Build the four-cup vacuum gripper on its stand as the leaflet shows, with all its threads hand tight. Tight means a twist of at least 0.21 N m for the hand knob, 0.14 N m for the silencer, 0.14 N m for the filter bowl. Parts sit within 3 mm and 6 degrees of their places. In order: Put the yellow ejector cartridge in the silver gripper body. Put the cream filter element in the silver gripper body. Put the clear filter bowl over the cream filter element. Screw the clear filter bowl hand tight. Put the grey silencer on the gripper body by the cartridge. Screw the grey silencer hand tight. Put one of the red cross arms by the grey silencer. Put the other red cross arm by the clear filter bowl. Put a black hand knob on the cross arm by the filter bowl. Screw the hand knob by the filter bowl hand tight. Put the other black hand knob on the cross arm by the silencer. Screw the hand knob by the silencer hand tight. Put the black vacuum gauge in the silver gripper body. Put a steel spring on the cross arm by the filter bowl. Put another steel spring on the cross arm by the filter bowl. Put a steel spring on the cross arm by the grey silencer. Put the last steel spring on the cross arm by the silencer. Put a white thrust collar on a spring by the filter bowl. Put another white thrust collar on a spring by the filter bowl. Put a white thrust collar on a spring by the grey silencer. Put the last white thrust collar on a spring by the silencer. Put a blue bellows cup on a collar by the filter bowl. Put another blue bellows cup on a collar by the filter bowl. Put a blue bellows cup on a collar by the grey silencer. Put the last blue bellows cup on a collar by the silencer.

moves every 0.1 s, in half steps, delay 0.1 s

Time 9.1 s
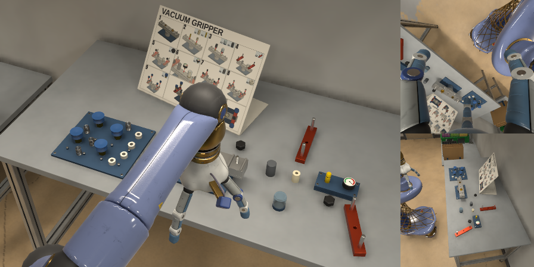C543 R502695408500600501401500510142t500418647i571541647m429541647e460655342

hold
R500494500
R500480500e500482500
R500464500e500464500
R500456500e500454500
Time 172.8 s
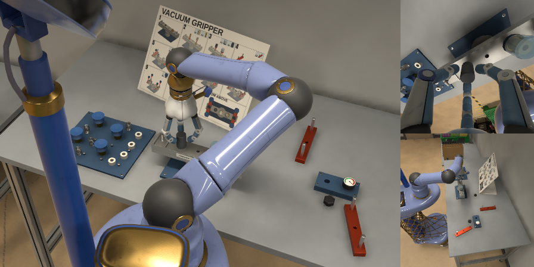C543 R488754519499600501516501401035t500474647i522513646m478513647e550677466

hold
Rt500505500i497498500m505497499
hold
Rt500505500i497498500m505497500
Rt500505500i496498500m500501500
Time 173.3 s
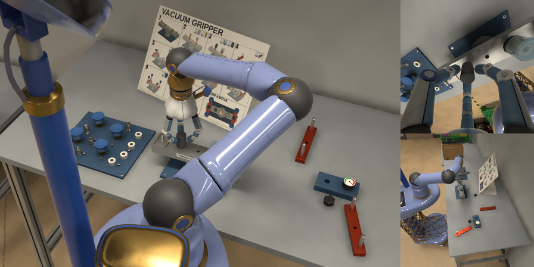C543 R488754519499600501516501401030t500478647i521512646m480511647e550677466

Rt500505500i497498500m499500500
Rt500505500i497498500
Rt500501499i500499500m502499499
Rt500504498i495497498m508496497
Rt500508496i491494495m512493495
Rt500510495i488493494m514492494
Rt500507497i492495496m509495496
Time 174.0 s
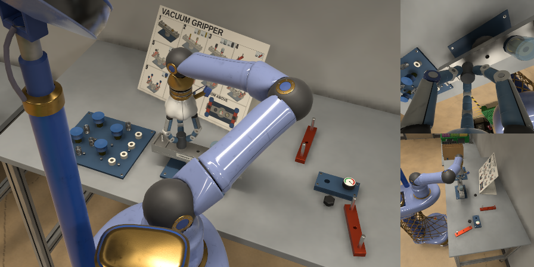C543 R488754519499600501516501401023t500482646i517510646m481511646e550677466

R500498500500506500500
R502498499500516500500
R502498499500534500500
R502498499500556500500
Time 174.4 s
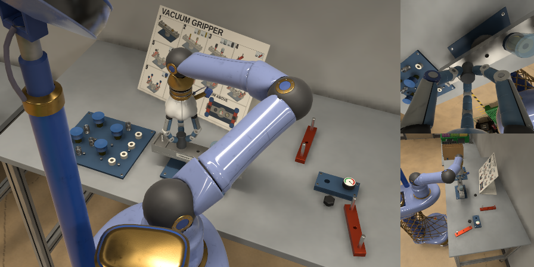C543 R488754519499600501508501400023t500482646i517510646m482511646e550677466

R500498500500576500500t500508497i491496496m509494496
R500498500500592500500t500509496i490495495m511493495
R499498498500600500500i488494494m512492494e486472496
R500498500500602500500
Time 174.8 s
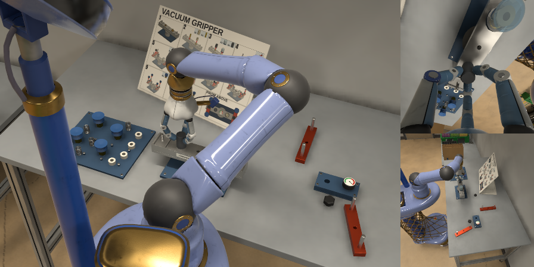C543 R488754519500600501452501412023t500482646i517510646m482511646e547671465

R500498500500602500500t500509496m511492495
R500498500500602500500
R500498500500602500500
R500498500500602500500
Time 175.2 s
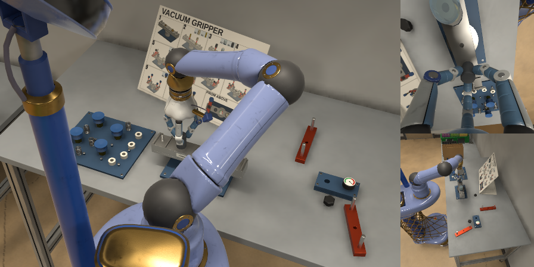C543 R488754520501600501405501469023t500482646i518509646m483511646e543664464

R500498500500602500500
R500498500500602500500
R500498500500602500500i487495494m510491495
R500498500500602500500
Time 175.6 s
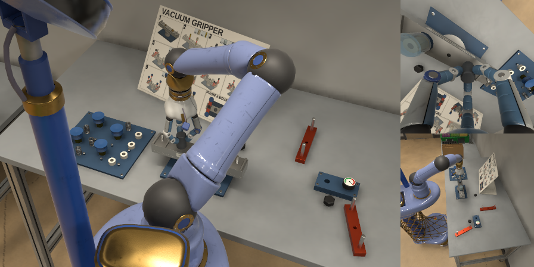C543 R489754520501600500409501541023t500482646i518509646m483511646e537657463

R500498500500602500500
R501498502500602500500
R501498502500602500500
R501498502500602500500
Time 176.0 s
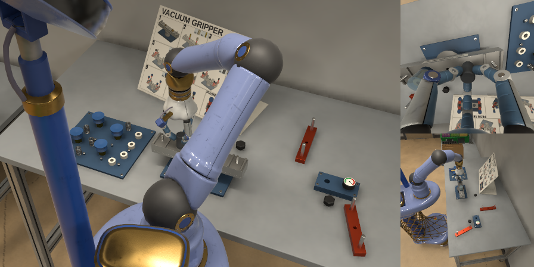C543 R490754520501600499461501592023t500482646i518509646m483511646e530650462

R500498500500602500500
R500498500502602499500
R501498502502602499500i487496494m509491494
R502498501500602500500e482490497
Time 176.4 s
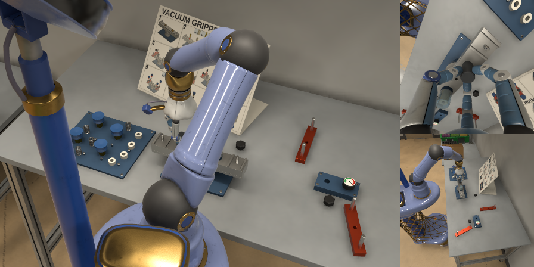C543 R490754519501600499535501594023t500482646i518509646m482510646e523645462

R502498501500602500500e499498498
R502498499500602500500e506502498
R502500499500602500500e503500497
R502498499500602500500e499498498
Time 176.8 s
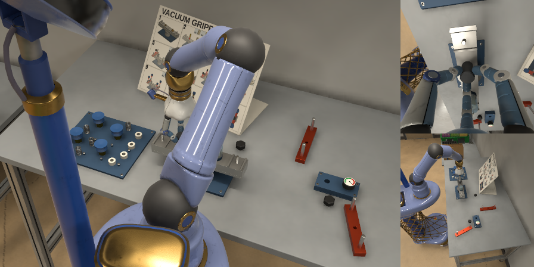C543 R490754518500600499589501546023t500481647i517510646m482510646e521644461

R502498499500598500500m510493495e501500498
R502500499500588500500e495496497
R502498499500568500500
R502498499500546500500
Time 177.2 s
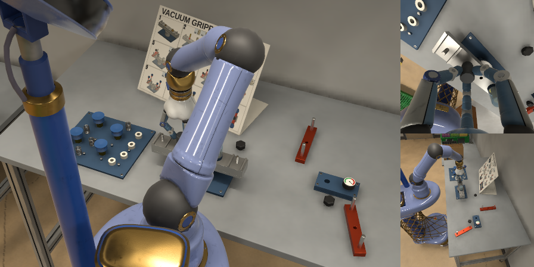C543 R489754518499600499598501480023t500481647i517510646m482510646e521644461

R502498499499524498500
R502498499499510498500t500508497i493497497m507495497
Ri491497496m508495496
Rt500510496i490496496m510494496
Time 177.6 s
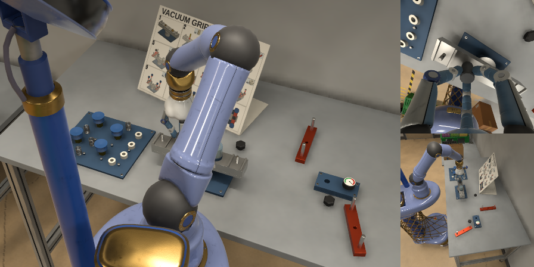C543 R489754518499600499593501464023t500481647i517510646m481510646e518643461

Rt500511495i489495495m511493495
Rt500506498i494497498m506497498
Rt500499500i501500500m500499500
Ri501501500m499500500
Rt500498500i501501500m498501500
Rt500498500i502501500
Rt500498500i503502500m498502500
Rt500495499i503502500m498502500
Ri503502500
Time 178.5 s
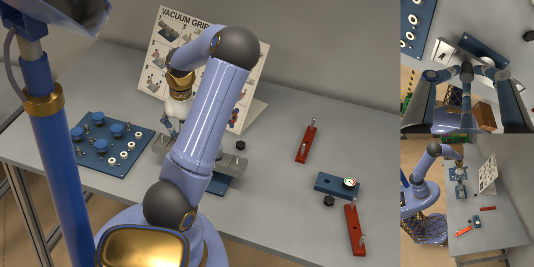C543 R490754518499600499593500464029t500478647i519511646m479511647e518642461

Rt500497500
Rm500501500
R499500498500488500500
R499500498500468500500
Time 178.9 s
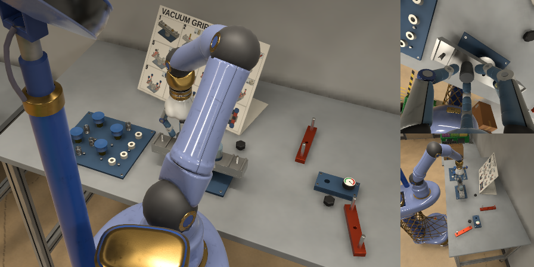C543 R490754518499600499593500464035t500474647i522513646m477512647e518642461

R500500500500442500500
R500500500500418500500
R500500500501404502500
R500500500500398500500
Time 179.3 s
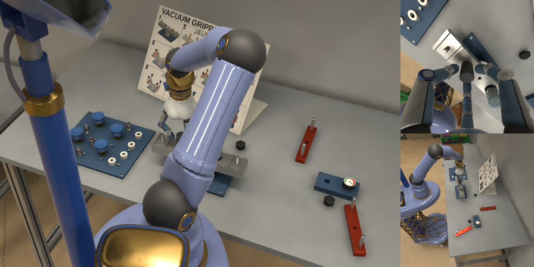C543 R490754518500600499600500503035t500474647i522513646m478513647e522645461

R500500500500398500500
R499500498500398500500
R501500498500398500500
R502500499500396500500
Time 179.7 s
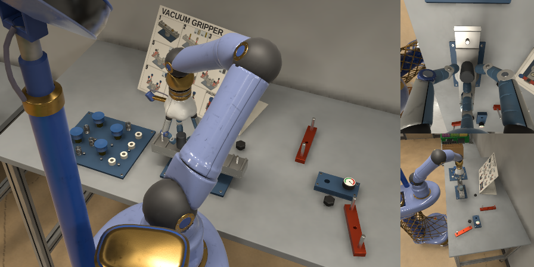C543 R490754519500600499571500570035t500474647i522513646m478513647e531651462

R502500499498398501500
R502500499498398501500
R500500500500398500500
R500500500500398500500
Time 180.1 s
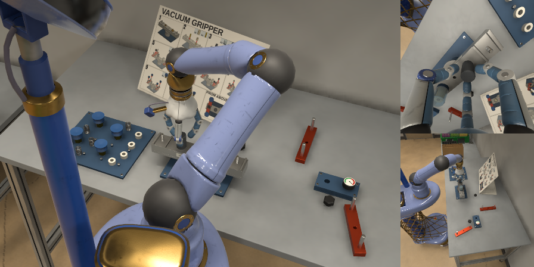C543 R491754520500600499503501600035t500474647i522513646m478513647e538658463

R499500498500396500500
R500500500500396500500
R500500500500396500500
R502502499500398500500e523538508
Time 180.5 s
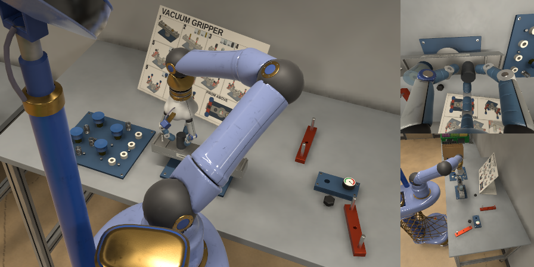C543 R490754520501600500433500575035t500474647i522513646m478513647e543665464

R502502499502398499500e521538506
R500500500502396499500e517534507
R498500501499396498500e512532507
R498500501499396498500e512532507
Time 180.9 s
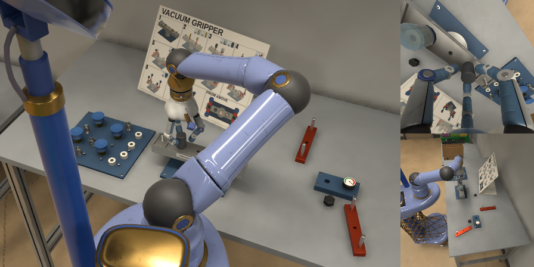C543 R489754520500600501400500509035t500474647i522513646m478513647e548672465

R501500502500398500500e512532507
R501498502500398500500e504508501
R501500502500408500500e498496499
R500500500500428500500
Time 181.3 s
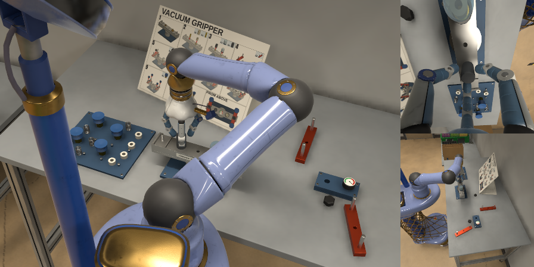C543 R488754520500600501421500438035t500474647i522513646m478513647e550677466

R500500500500454500500
hold
hold
R500498500500500500500
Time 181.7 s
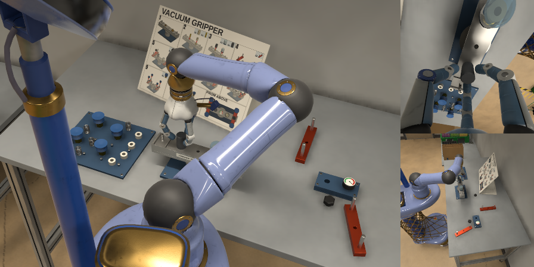C543 R488754519500600501449500414035t500474647i522513646m478513647e550678466

Rt500506500i497498501m505497500
hold
Rt500506499i496497500m505497499
Rt500506499i495497499m501500499
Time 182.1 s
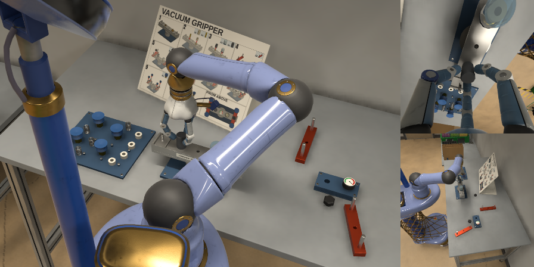C543 R488754519499600501449500414028t500479647i520512647m480511647e550678466

Rt500506500i495497500
Rt500501500i499499499m502499499
Rt500506497i491494495m512493495
Rt500511493i484490490m519489490
Rt500513493i483490490m519489490
